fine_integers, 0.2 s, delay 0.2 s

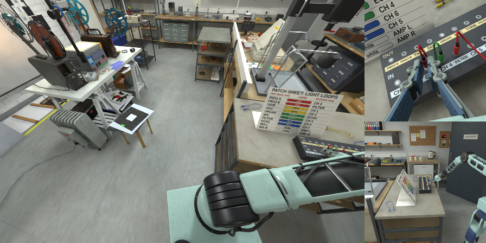R 180 -752 947, 64 -47 -61, -59 -81 0, 10. Base. Camera -4 123 1588, 64 -10 -76, -16 -99 0
17956,-75245,94746,24686,-8083,12119,1047,0,0,0

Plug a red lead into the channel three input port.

17965,-75192,93791,24713,-8092,12076,0,0,-4,0
